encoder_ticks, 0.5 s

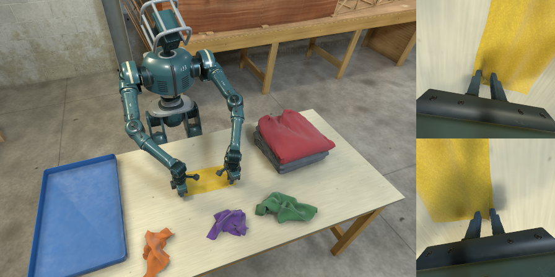R joints 68 9 -84 42 -105 79 -57, 577 -111 817, -6 0 -100, 100 1 -6, 21. L joints 77 12 -108 39 -80 70 -63, 590 164 817, -6 0 -100, -100 -1 6, 21. Torso joints 443. Base. Camera 1319 -226 1938, -67 24 -70, 34 94 0
2823,2147,1097,2522,854,2943,1400,21,2920,2182,818,2489,1136,2843,1332,21,443,0,0,2048

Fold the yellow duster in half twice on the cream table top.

2824,2153,1094,2534,839,2914,1408,30,2926,2192,814,2514,1120,2814,1352,30,443,0,0,2048
